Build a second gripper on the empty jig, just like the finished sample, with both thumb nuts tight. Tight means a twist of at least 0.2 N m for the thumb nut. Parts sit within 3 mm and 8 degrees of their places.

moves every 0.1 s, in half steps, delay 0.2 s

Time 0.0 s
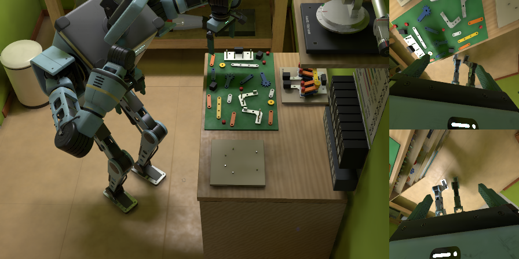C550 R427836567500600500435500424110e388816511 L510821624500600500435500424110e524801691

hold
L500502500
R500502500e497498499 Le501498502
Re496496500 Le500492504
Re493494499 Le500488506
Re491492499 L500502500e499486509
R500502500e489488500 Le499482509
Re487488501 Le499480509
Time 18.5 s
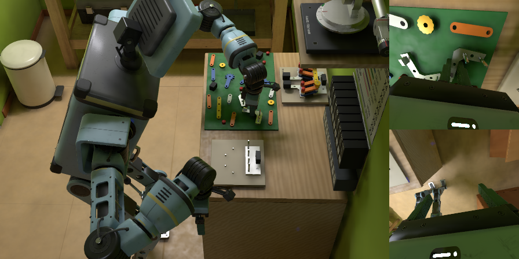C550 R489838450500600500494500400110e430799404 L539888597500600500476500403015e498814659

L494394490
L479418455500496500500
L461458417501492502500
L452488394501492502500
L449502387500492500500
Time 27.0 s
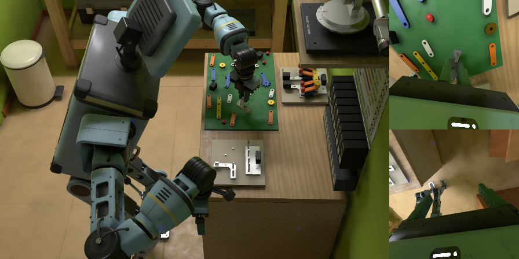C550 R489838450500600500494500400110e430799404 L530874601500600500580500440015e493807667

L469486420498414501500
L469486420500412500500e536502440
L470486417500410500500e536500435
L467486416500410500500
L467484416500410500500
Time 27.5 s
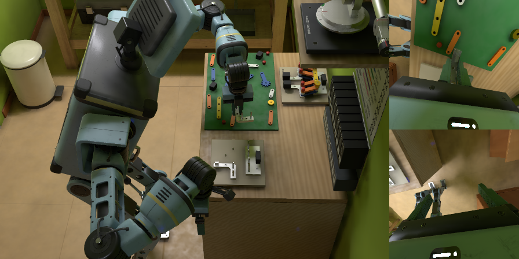C550 R489838450500600500494500400110e430799404 L522870579500600500599500516015e503809653

L467484414500408500500
L467486414500406500500
L467488416499408498500
L472496423499416498500
L479516444498438501500
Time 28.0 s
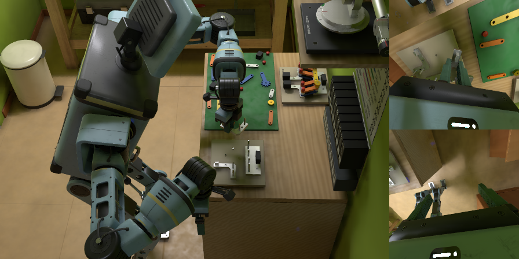C550 R489838450500600500494500400110e430799404 L513866556499600500552500585015e511811633

L487532469498464501500
L495534487500484500500e498514486
L498532496
L500530500
L501532502
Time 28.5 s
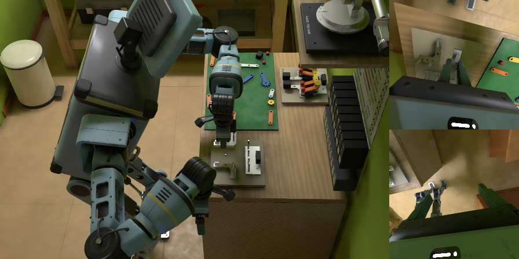C550 R489838450500600500494500400110e430799404 L508871543500600500506500600015e512815620

L501530502
L500530500
L500528500
L497526499
hold
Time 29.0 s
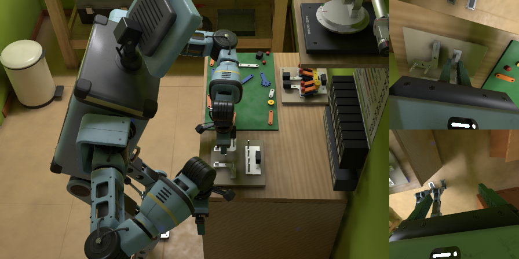C550 R489838450500600500494500400110e430799404 L508879543500600500506500600015e511820620

hold
hold
L501500502500498500500
hold
L500500500
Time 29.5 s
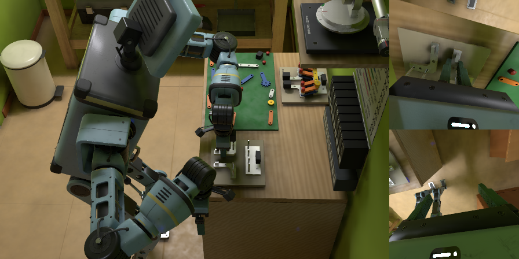C550 R489838450500600500494500400110e430799404 L508883543500600500506500600015e511821619

L499502498
L500506500
L500512500
L500516500
L498516501
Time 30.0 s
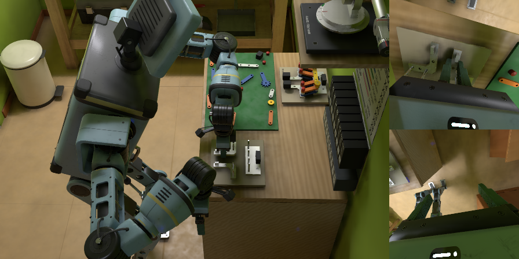C550 R489838450500600500494500400110e430799404 L508884543500600500505500600015e511822620

L500510500
hold
hold
L500502500500500500514
L500502500500500500507
hold
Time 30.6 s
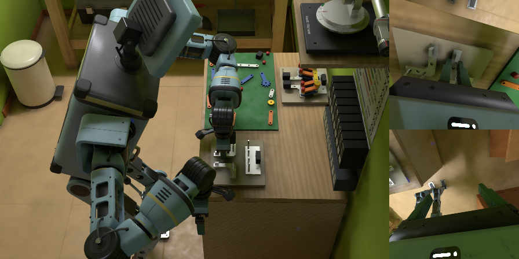C550 R489838450500600500494500400110e430799404 L508886543500600500505500600015e510823619

hold
L500494500
L500472500
L502446506
L507426523500496500500
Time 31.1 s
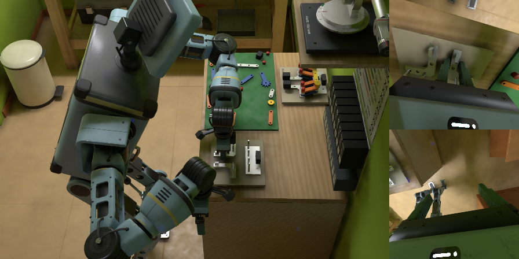C550 R489838450500600500494500400110e430799404 L508886543500600500505500600022e510823619

L515426546500490500505
L524458579500482500500e492468579
L531492606500476500500
L533506616500474500500
L531508617501474502500
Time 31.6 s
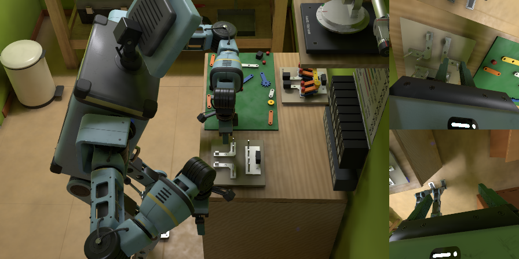C550 R489838450500600500494500400110e429799404 L511870553500600500498500600027e511815630

L532504614501476502500
L532504613502476499500
L532504613502474499500e446486585
L534506614500474500500e443484578
L536506613500474500500
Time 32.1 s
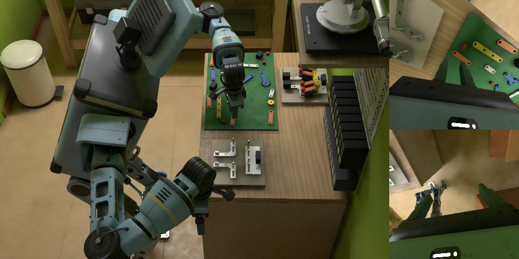C550 R489838450500600500494500400110e429799404 L520872584500600500474500597027e499813659

L534506614500474500500
L532504614500476500500
L532504614502476499500
L532504614502474499500
L531510611501476502500
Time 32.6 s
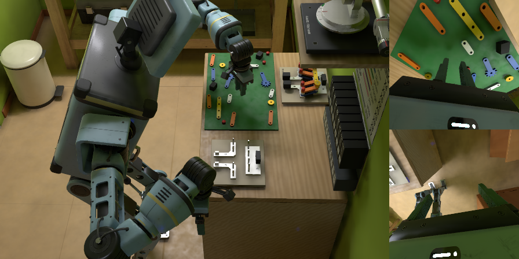C550 R489838450500600500494500400110e429799404 L529873615500600499452501588027e483810677

L528522599500478500500e470494521
L523532577502482499500e481498512
L512538540
L503536512500498500500
L500522500
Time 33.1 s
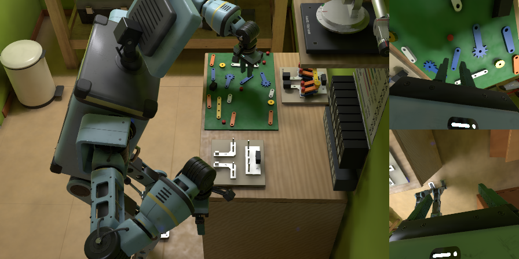C550 R489838450500600500494500400110e430799404 L536877641500600500435500576027e473809684

L500506500
hold
hold
L499510498
L499522498
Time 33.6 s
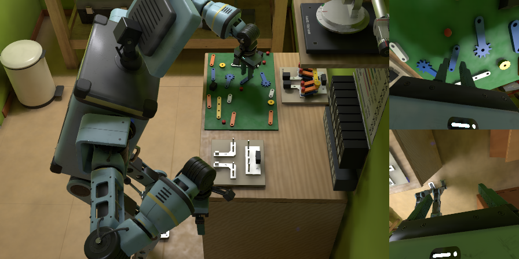C550 R489838450500600500494500400110e430799404 L537883645500600500433500575027e473811684

L499526498
L500520500
L500512500
hold
hold
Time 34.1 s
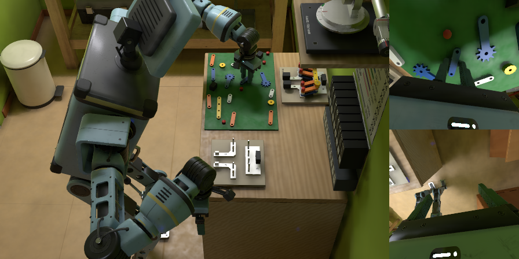C550 R489838450500600500494500400110e430799404 L537887644500600500434500575027e473812683

L500498500500500500473
hold
hold
hold
hold
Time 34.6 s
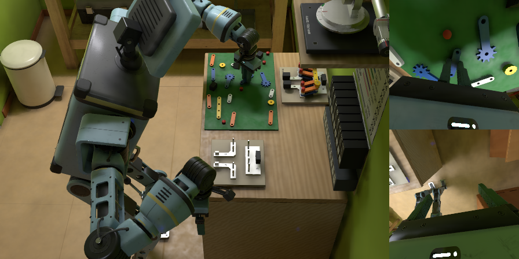C550 R489838450500600500494500400110e430799404 L537888644500600500434500575015e473813683

hold
L501478491
L499456477500502500500
L494452440500506500500
L488464403500510500500
L488474382500512500500e552498463
L488480377500512500500
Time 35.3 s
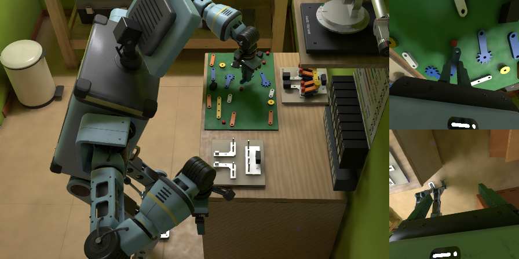C550 R489838451500600500494500400110e430799404 L536880635500600500436500577015e475811683

L485482376500512500500
L484482377500512500500
L484482377500512500500
L484480377498512501500e561498423
L484480379498512501500
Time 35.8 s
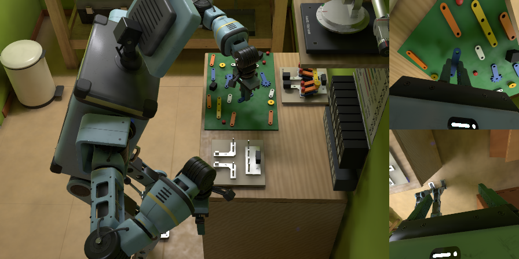C550 R489838450500600500494500400110e430799404 L532874602500600500445500583015e491812669

L487480380500512500500
L486482378500512500500
L486480378500512500500
L487480380500512500500
L487482380498512501500e528488391
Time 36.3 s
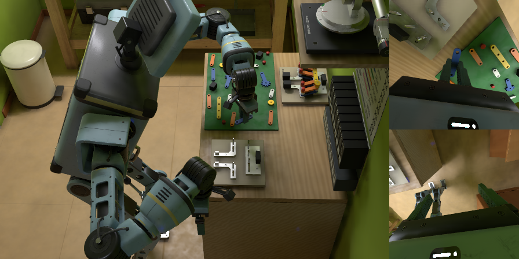C550 R489838450500600500494500400110e430799404 L528869568500600500455500589015e506813645

L484482379498512501500
L486480378499512498500
L485482381499512498500
L486488389499512498500
L490508420
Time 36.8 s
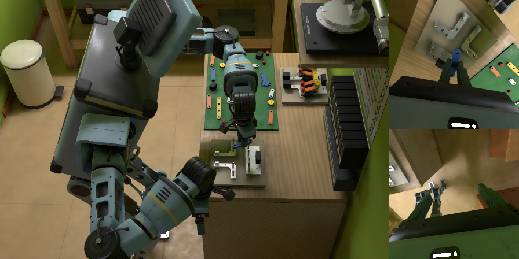C550 R489838450500600500494500400110e430799404 L525864535500600500465500594015e513810614

L497530456497504499500
L500536485
L501530497
L501516502500500500500
L500506500
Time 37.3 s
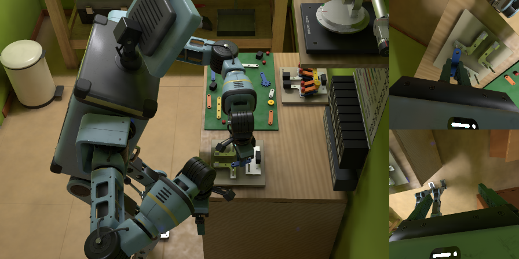C550 R489838450500600500494500400110e430799404 L523868520500600499470501595015e511812596

hold
hold
L501504502
L501510502
L501514502
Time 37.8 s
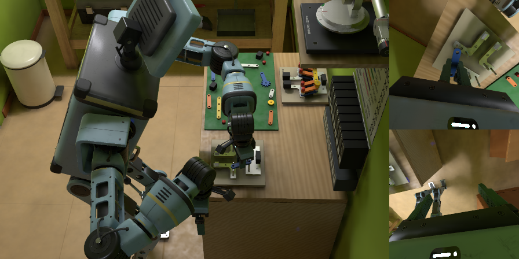C550 R489838450500600500494500400110e430799404 L523870520500600500470500595015e511813596

L503514501
L500510500
L500504500
hold
hold
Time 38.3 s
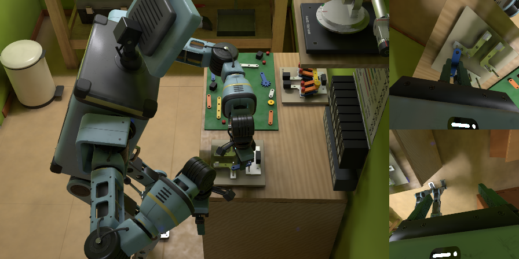C550 R489838450500600500494500400110e430799404 L523873520500600499470501595015e511815596

L500506500
L500512500
L500514500
L500514500500502500500
hold
hold
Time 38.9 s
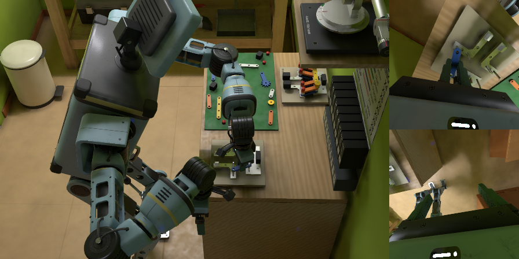C550 R489838450500600500494500400110e430799404 L523875520500600500470500595015e511816596

L499500498
hold
L500504500
L500516500
L500530500
L500534500
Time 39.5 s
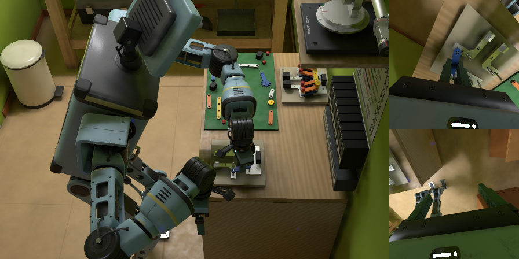C550 R489838450500600500494500400110e430799404 L523877520500600500471500596015e510816596

L500532500
L500520500
hold
hold
L500502500500500500515
